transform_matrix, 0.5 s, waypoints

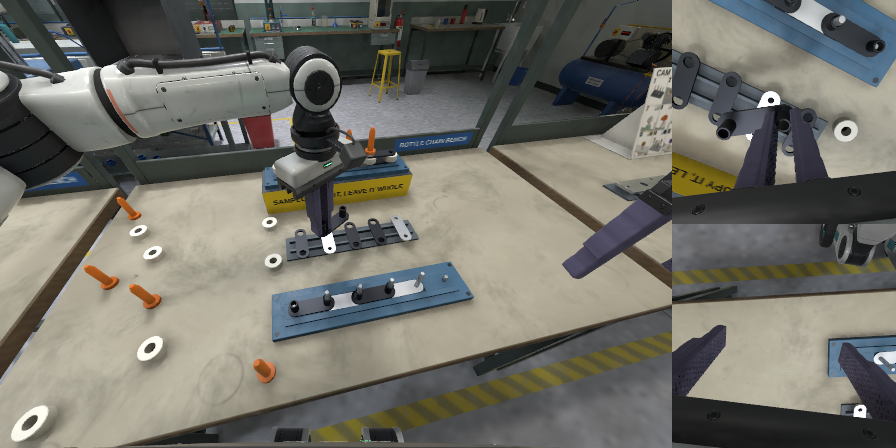R 315 -389 198, 0 0 -100, 0 100 0, 128. L 468 31 116, 0 0 -100, -72 69 0, 15. Base. Camera 150 0 451, 69 0 -72, 0 -100 0
right matrix: -1.000 0.000 0.000 0.315 0.000 1.000 0.000 -0.389 0.000 0.000 -1.000 0.198; gripper: 0.128
left matrix: -0.692 -0.721 -0.002 0.468 -0.721 0.692 0.002 0.031 0.000 0.003 -1.000 0.116; gripper: 0.015
base: 0.000 0.000 0.000

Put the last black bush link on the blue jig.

right matrix: -1.000 0.000 0.000 0.315 0.000 1.000 0.001 -0.389 0.000 0.001 -1.000 0.198
left matrix: -0.975 -0.224 -0.001 0.390 -0.224 0.975 -0.005 -0.159 0.002 -0.004 -1.000 0.117; gripper: 0.007
